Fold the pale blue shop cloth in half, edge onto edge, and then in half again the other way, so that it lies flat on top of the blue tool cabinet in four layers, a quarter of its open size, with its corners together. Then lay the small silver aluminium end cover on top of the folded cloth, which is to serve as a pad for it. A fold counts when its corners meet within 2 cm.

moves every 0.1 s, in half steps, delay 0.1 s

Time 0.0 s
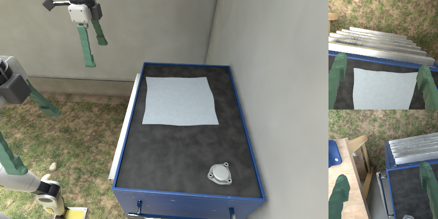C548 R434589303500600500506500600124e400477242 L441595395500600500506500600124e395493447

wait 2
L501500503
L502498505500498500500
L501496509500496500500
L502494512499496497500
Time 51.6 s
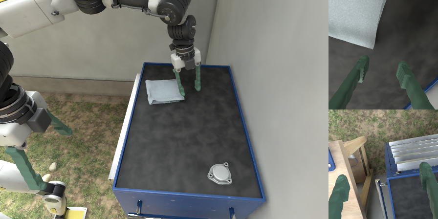C548 R434607303500600500507500600124e417508234 L527636388521597487592485537061e440551414

L520492402483478493513
L522494401483478493500
L523494404483480495514e510506470
L523494404483480495500
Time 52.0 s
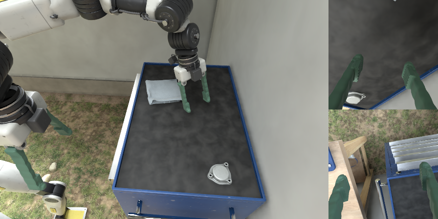C548 R434608303500600500507500600124e417508234 L532634366528594479583487554083e442553408

L522496403483478493513
L522498403483478493500
L523498404483478493510
L523500406483478493500
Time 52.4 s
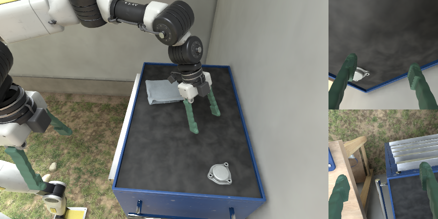C548 R434607303500600500507500600124e416508234 L536634347535590474574491567099e444557400

L523502404483480493500
L522506403483480493500
L523508406483480493500
L519516421487482495500e500522452
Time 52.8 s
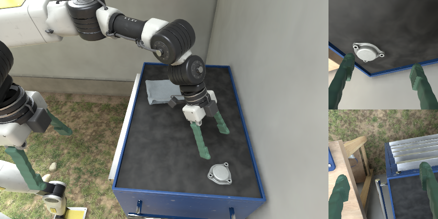C548 R434607303500600500506500600124e416508234 L542635323544584469560498580100e446563388

L514520439489484496500e500520463
L507514466
L502506490497498497500
hold
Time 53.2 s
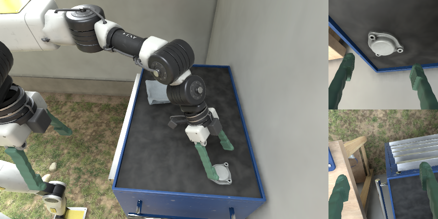C548 R434607303500600500507500600124e417508234 L543638316547582468555500583100e446566383

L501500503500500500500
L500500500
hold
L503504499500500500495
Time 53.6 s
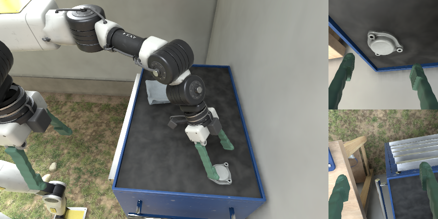C548 R434607303500600500507500600124e417508234 L543638317547582468555500583100e446566383

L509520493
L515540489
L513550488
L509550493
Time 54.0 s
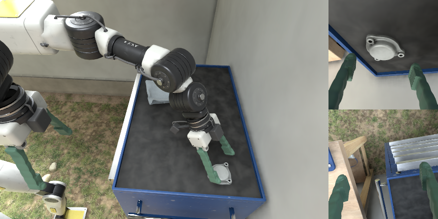C548 R434607303500600500506500600124e417508234 L546647314547582468555501583095e445570375

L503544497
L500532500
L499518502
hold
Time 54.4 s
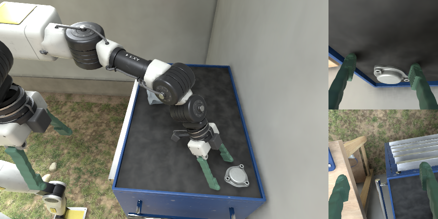C548 R434607303500600500507500600124e417508234 L546651314548582468555500583095e445574373

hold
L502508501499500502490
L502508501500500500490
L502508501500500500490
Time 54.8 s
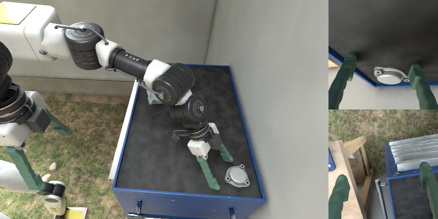C548 R434607303500600500507500600124e417508234 L546651314548582468555500583094e445574373

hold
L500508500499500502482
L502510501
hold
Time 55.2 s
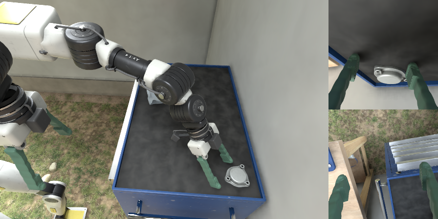C548 R434607303500600500507500600124e417508234 L546651315548582468555500583079e445574373

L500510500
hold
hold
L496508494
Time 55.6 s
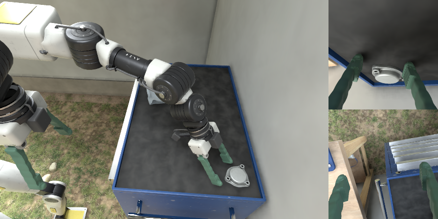C548 R434607303500600500507500600124e417508234 L547651315548582469555500584072e445574373

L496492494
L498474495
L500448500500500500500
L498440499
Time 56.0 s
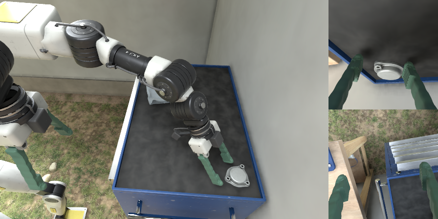C548 R434607303500600500507500600124e417508234 L546645314548582468555500583072e445571375

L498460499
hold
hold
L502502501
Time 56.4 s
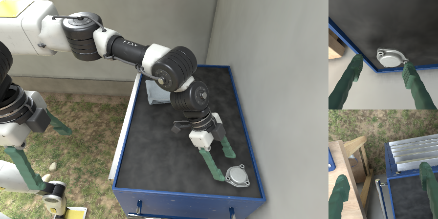C548 R434607303500600500507500600124e417508234 L546640314547582468555500583072e445568375

L504500501500500500519
L520494499498496495500
L536492497495492491500
L527496498496494494500
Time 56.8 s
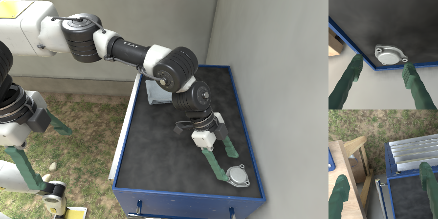C548 R434607303500600500506500600124e417508234 L551639314551580468552500585085e445569371

hold
Le500512500
L502500501
Le498514495
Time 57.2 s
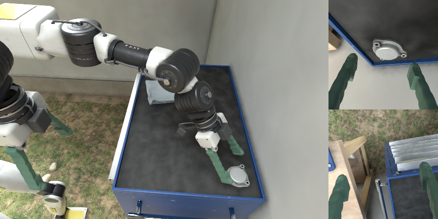C548 R434607303500600500507500600124e417508234 L552639314552579468552500585091e445570370

hold
L499504502500500500500e499514504
L500498500e499514504
Le499514502
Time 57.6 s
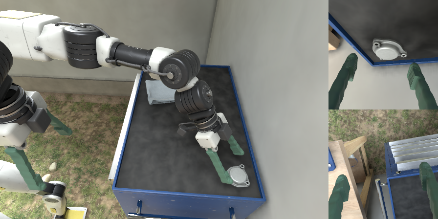C548 R434607303500600500507500600124e416508234 L552639314552579468552500585091e444573370

hold
Le500512504
hold
Le500520506
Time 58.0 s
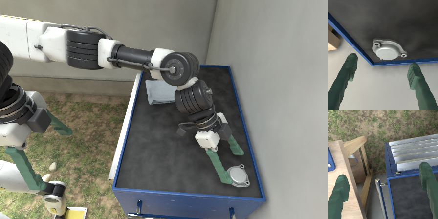C548 R434607303500600500506500600124e417508234 L552639314552579468552500585091e444576370

hold
Le498522506
Le498524506
Le496524505
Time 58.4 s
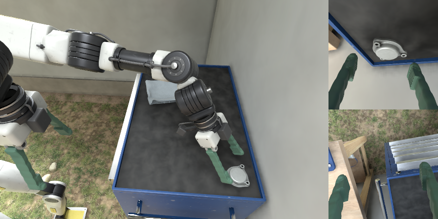C548 R434607303500600500507500600124e416508234 L552639314552579468552500585091e444580372

Le497524503
Le497526503
Le496528500
Le494528500
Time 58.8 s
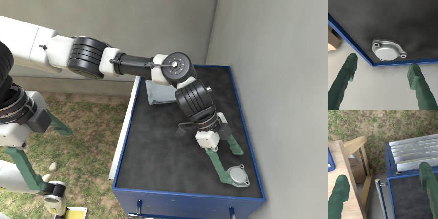C548 R434607303500600500506500600124e417508234 L552639314552579468552500585091e443585372

Le494526498
Le493528497
Le491528494
Le492528493
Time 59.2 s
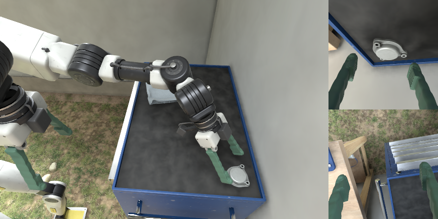C548 R434607303500600500507500600124e417508234 L552639314552579468552500585091e442591371

Le491528490
Le489528489
Le490526487
Le489526485
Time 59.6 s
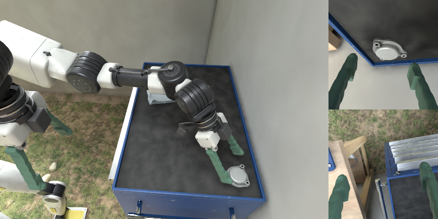C548 R434607303500600500507500600124e417508234 L552639314552579468552500585091e440596369

L502502501500500500504e489524485
L516506498498496495500e496510490
L535518494495492491500e501494492
L541526495496492490500
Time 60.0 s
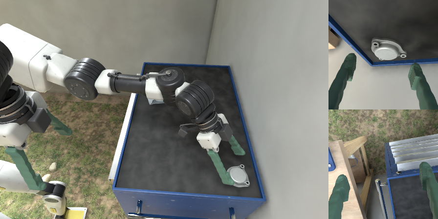C548 R434607303500600500507500600124e416508234 L555641313555577467550501586095e439598366

L532538496497494492500
L520536497
L509534499
L504528501
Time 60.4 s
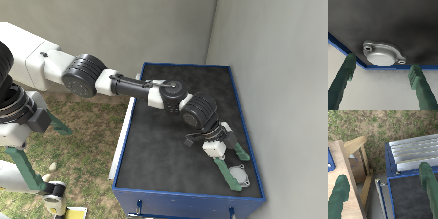C548 R434607303500600500507500600124e417508234 L560649313558575468548501588095e440593364

L500522500
L500512500
L498508499500500500477
hold
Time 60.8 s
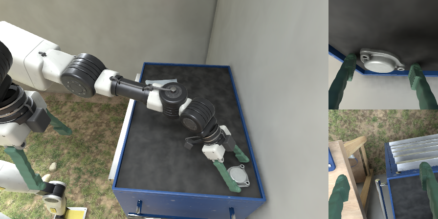C548 R434607303500600500507500600124e417508234 L560651313559574468548500588095e439594363

hold
hold
hold
L499510497
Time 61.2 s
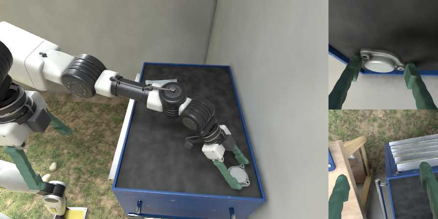C548 R434607303500600500507500600124e417508234 L560651313559574468548500588076e439594364

L499504497
L496490499501500503494
L493468501
L486448507500500500500
